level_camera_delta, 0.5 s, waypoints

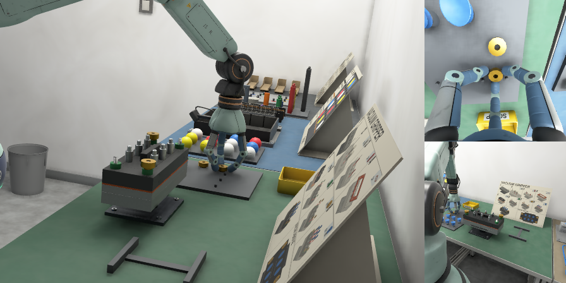R 66 375 1271, -1 100 0, 76 0 65, 28, tips 0 -23 146, 19 11 147, -19 11 147. Base. Camera 401, 3 24 97, 99 -10 0

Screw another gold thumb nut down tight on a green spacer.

R500503500500500500479t500509498i489492496m512494496
